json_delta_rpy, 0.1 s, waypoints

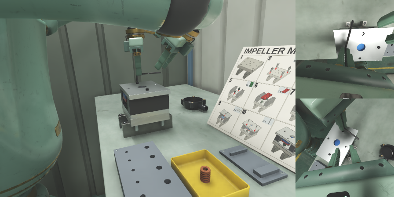R 487 92 227, -42 52 -74, 78 62 0, 30. L 426 178 200, 0 0 -100, -26 -96 0, 4. Base. Camera 265 -479 287, 26 92 -27, 95 -29 -7

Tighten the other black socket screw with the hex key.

{"right": {"position": {"x": -0.2, "y": 0.1, "z": 0.1}, "rotation": {"roll": 0.0, "pitch": -0.1, "yaw": -0.1}}, "left": {"position": {"x": 0.6, "y": 0.2, "z": -0.7}, "rotation": {"roll": 0.0, "pitch": -0.1, "yaw": -0.3}, "grip": 0.00}, "base": {"forward": -0.2, "left": -0.4, "turn_left": 0.0}}
